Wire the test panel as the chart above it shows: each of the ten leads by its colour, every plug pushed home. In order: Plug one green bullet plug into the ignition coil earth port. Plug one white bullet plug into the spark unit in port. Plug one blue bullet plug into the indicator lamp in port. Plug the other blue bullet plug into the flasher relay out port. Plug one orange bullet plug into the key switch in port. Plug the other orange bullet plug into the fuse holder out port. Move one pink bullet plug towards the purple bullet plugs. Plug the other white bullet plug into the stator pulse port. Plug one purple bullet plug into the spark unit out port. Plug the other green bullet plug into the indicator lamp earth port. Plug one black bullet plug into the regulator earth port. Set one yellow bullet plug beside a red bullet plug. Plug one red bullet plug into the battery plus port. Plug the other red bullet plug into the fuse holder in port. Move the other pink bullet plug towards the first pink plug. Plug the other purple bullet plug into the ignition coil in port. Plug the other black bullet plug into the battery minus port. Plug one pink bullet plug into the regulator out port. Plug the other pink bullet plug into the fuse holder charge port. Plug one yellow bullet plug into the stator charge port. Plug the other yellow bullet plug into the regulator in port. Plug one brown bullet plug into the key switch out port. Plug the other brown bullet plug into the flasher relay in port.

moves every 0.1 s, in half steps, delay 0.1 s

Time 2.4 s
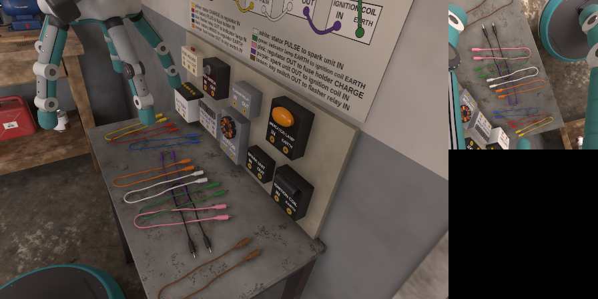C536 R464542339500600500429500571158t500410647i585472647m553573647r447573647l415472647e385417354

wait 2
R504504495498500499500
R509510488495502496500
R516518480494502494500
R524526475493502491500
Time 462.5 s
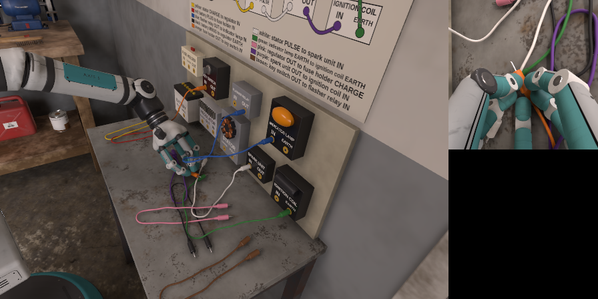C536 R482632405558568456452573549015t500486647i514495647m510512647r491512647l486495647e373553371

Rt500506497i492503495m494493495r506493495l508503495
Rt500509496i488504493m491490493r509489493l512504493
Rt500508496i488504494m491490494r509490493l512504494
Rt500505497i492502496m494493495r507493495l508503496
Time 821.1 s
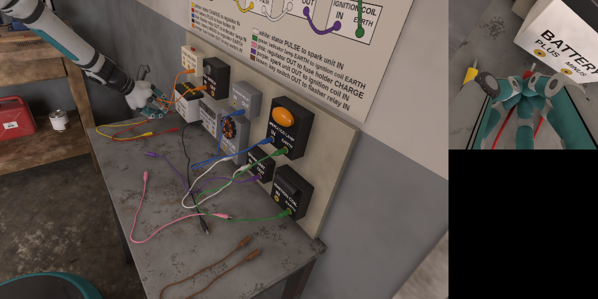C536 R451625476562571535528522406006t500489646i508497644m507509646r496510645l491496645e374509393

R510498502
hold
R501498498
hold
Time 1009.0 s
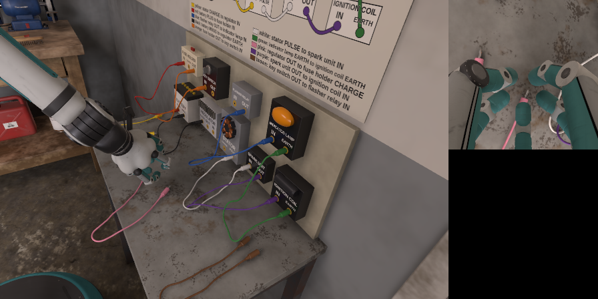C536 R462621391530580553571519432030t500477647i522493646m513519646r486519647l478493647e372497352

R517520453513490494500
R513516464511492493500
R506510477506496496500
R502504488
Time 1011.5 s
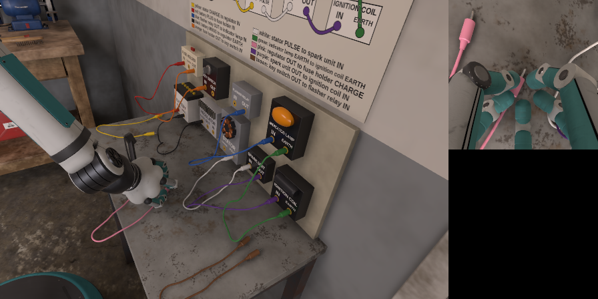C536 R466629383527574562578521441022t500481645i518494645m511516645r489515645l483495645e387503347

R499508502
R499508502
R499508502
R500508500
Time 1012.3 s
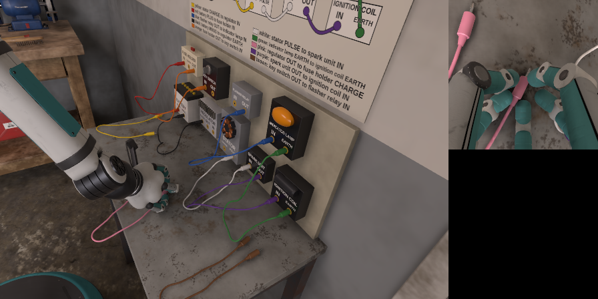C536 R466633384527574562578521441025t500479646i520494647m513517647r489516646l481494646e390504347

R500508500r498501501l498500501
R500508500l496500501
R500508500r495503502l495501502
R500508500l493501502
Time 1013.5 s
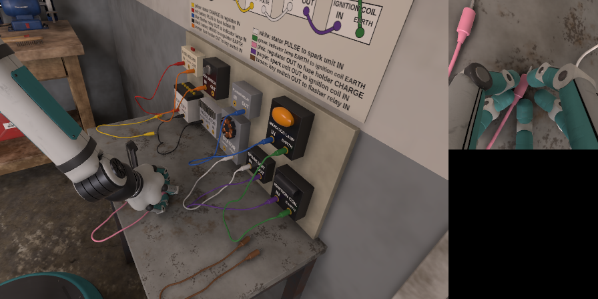C536 R466634383527574562578521441020t500481647i519494647m512516647r492514644l485492645e391505347

Rt500505500i495502500m496496500r498498502l500503502
Rt500501499i499500499m499499499r496501501l496502501
Rt500503498i495502497m497496497r499497499l501503499
Rt500505497i494502496m495494495r500495498l503504498
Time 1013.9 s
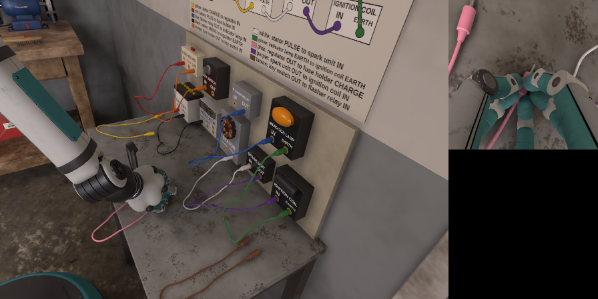C536 R466635383527574562578521441012t500486647i513496647m509512647r495511645l490494645e392505347

hold
hold
Ri497501498l503504498
hold
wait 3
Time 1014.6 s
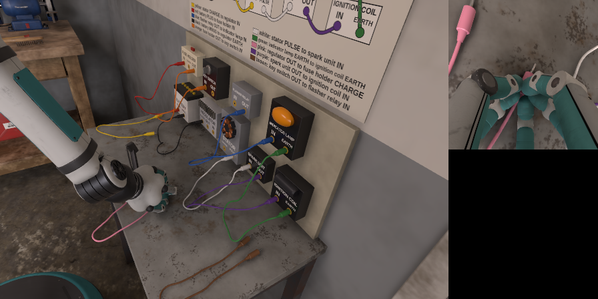C536 R466635384527574562578521441009t500487646i510497644m508510645r496510644l490494644e392505347

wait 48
R499502502
R499500502
R499498502
R499496502r500495498
R498494499t500504498
R498492499i497501499m496496497
R500490500t500505497i496502498m495495496r502493497l505504497
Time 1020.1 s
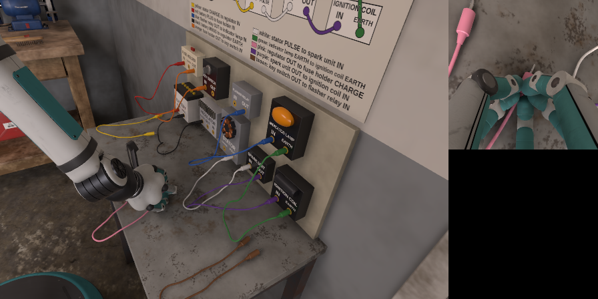C536 R466634384527574562578521441009t500487646i509497644m508510645r495511645l490495644e391505347

R499490502t500506497i494502497m495494496r503492496l507504496
R499490502t500507496i493502496m494493495r503491495
R499488502m494492495r504491495l508505495
R499488502i494502496
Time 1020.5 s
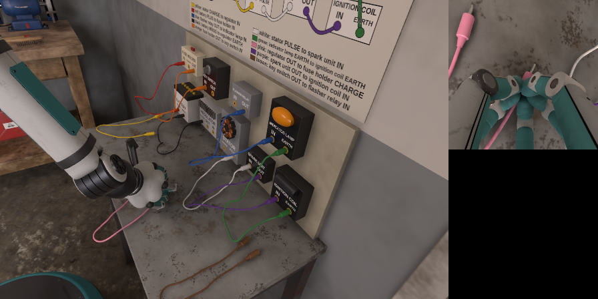C536 R466633384527574562578521441008t500488645i508497644m507509645r495510645l490495644e390504347

R499490502t500503498i498501499m497496498r501495498l504503498
Rt500504498i497501498m496496497r502494497
Rt500505497i496502497m495495496r502493496l506504496
Rt500504498i498501498m496496497r501495497l504503497
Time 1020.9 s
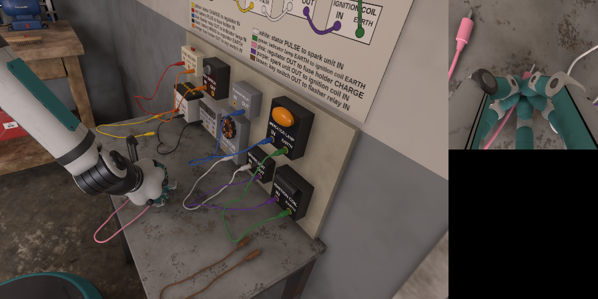C536 R466631385527574562578521441008t500487646i509497644m507509645r495510645l490495645e389503348

Ri498501499l504503498
Rt500505498i497502498m496495497r502494497l505504497
Ri496502498r503493497l506504497
Rt500504498i497501499m497496498r502494498l504503498
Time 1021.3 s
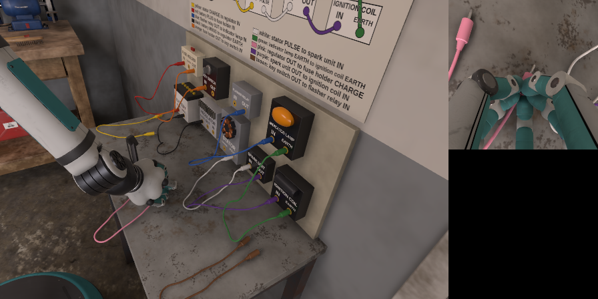C536 R466631385527574562578521441008t500488646i509497644m507509645r495511645l490495645e389503348

Rt500505497i496502498m496495497r502493497l505504497
Rt500506497i495502497m495494496r503492496l507504496
Ri494503497m494493495r504491495l508504496
Rt500507496i493503496m493492494r505490494l509505495
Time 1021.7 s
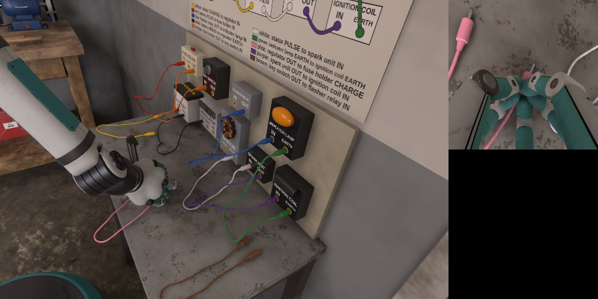C536 R466631384527574562578521441008t500488646i508497644m507509645r495510645l490495645e389503348

Ri493503496l509505494
Rt500508496
hold
hold
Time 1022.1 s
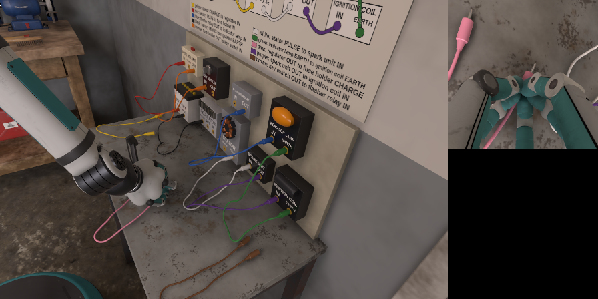C536 R466631384527574562578521441007t500488646i508497644m507509645r495510645l491495645e389503348

Ri493503496
hold
hold
Rl509505495
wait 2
Rm493492494l509505494
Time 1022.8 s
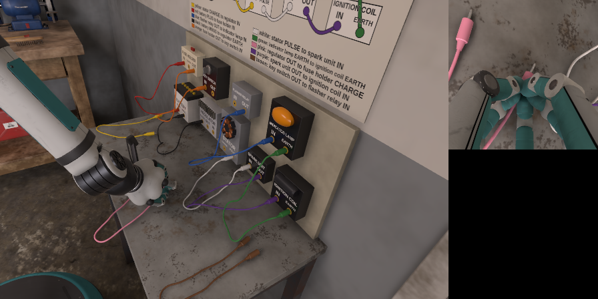C536 R466631384527574562578521441007t500488646i508497644m507509645r495510645l491495645e389503348

hold
hold
hold
hold
R502492505504504501500
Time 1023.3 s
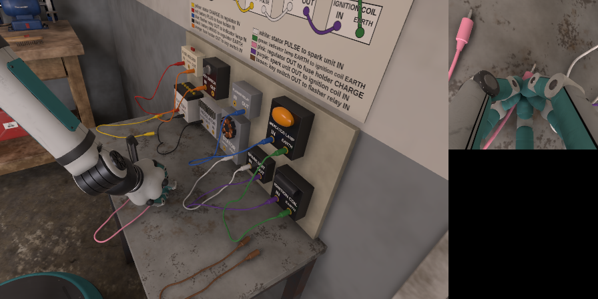C536 R466631384527574562578521441007t500488646i508497644m507509645r495510645l491495645e389503348

R506484513505510504500
R511476523506514506500
R514470531507518509500
R516472533509520510500
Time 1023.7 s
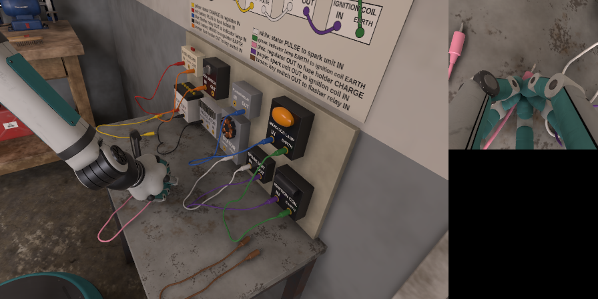C536 R468628387528572563574526437007t500488646i508497644m507509645r495510645l491495645e387503349

R513474534509520510500
R512482536512518513500
R509488539514518516500
R508492541514518516500
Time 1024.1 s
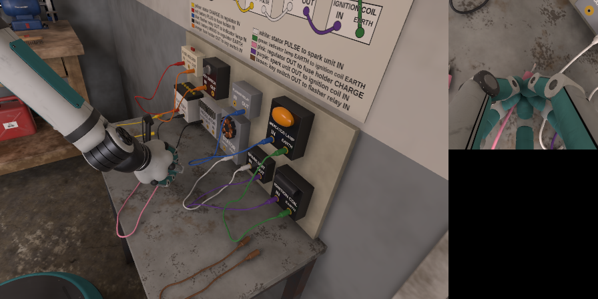C536 R472623395532570564561536430007t500488646i508497644m507509645r495510645l491495645e385502351

R508492541514516516500
R509492539515516516500
R509490539515516516500
R507492541514516516500
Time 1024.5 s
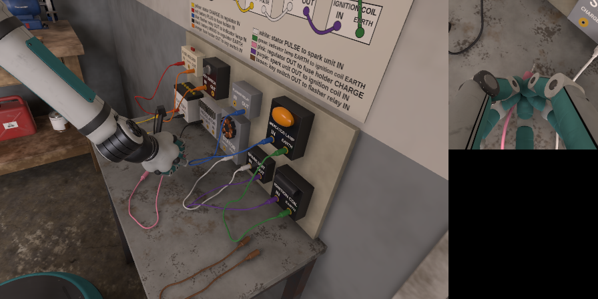C536 R474622405531567567546551427007t500488646i508497644m507509645r495510645l491495645e387503354

R504494542514514514500
R501496545515512512500
R501498545515510512500
R500500547517510512500
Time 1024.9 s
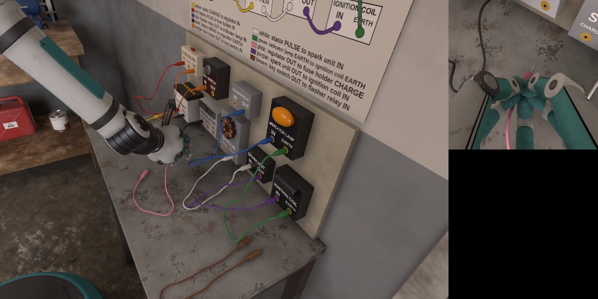C536 R475620414532564570532563429007t500488646i508497644m507509645r495510645l491495645e389504357

R501500545517510512500
R501502545515510512500
R501502545516510510500
R503504546514510509500
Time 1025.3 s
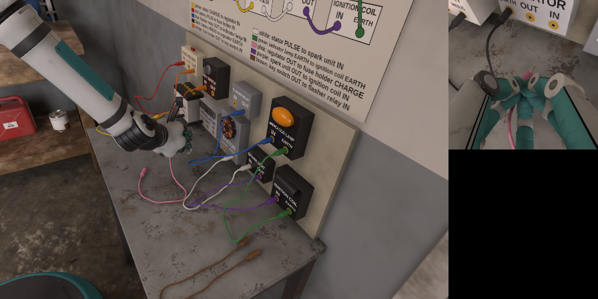C536 R476621425531558575520573435007t500488646i508497644m507509645r495510645l491495645e393507361

R505506544514508507500
R508506543514506507500
R508508541512504507500
R513506534509502503500
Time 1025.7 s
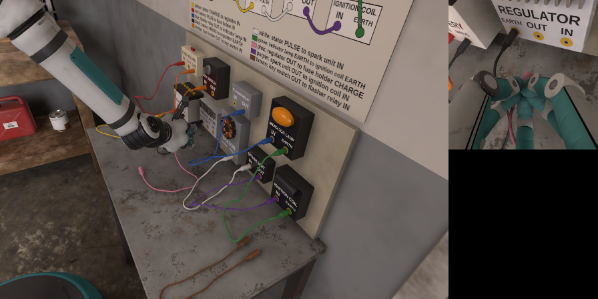C536 R477622436532552579511581442007t500488646i508497644m507509645r495510645l491495645e397510366

R520500526506502500500
R518498515
R514498509
R508498503500500500500
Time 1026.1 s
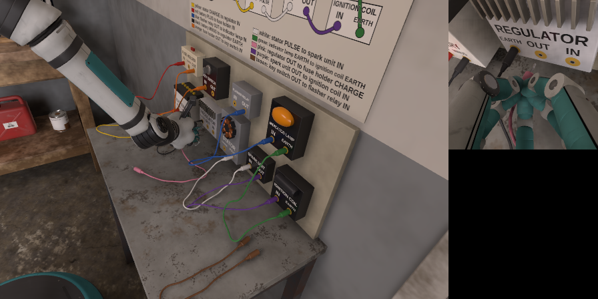C536 R481623442533549581509584446007t500488646i508497644m507509645r495510645l491495645e400514369

hold
R499498497
hold
hold
